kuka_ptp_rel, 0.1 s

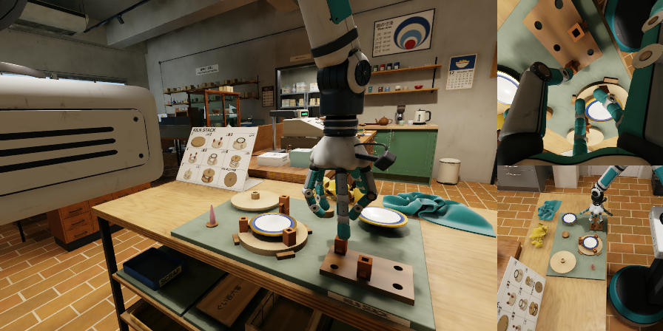R joints 23 36 116 1 28 -114, 490 -184 131, 0 1 -100, 0 100 1, 45, tips 0 -30 147, 112 -36 130, 18 24 147, -18 25 147, -112 -36 130. Torso joints 849. Base. Camera 40 -279 325, 81 54 -22, 55 -84 -4

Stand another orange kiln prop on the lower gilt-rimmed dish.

PTP_REL {A1 2.19, A2 0.62, A3 0.12, A4 0.01, A5 -0.72, A6 -2.20}
GRIP(44.8)
